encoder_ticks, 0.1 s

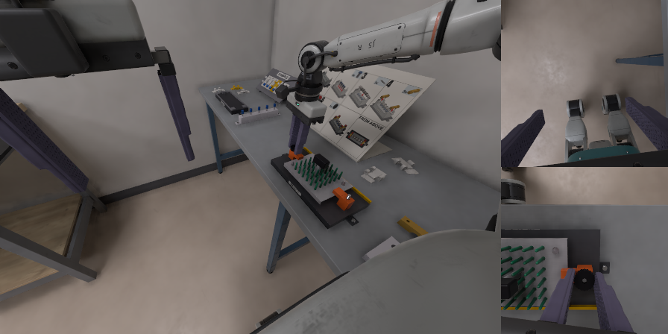R joints -43 135 30 88 -57 72 118, 494 -374 68, 0 0 -100, 99 -14 0, 31. L joints 111 14 -68 90 -67 115 -94, 371 31 248, 0 0 -100, 0 -100 0, 128. Torso joints 280. Base. Head -26 43. Camera 145 -36 405, 66 -32 -68, -44 -90 0
1559,3579,2391,3044,1404,2869,3389,31,3313,2205,1273,3074,1285,3358,977,128,280,0,0,2048,1754,2536

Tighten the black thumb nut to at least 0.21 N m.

1561,3581,2387,3044,1407,2867,3410,24,3313,2205,1273,3074,1285,3358,977,128,280,0,0,2048,1756,2536
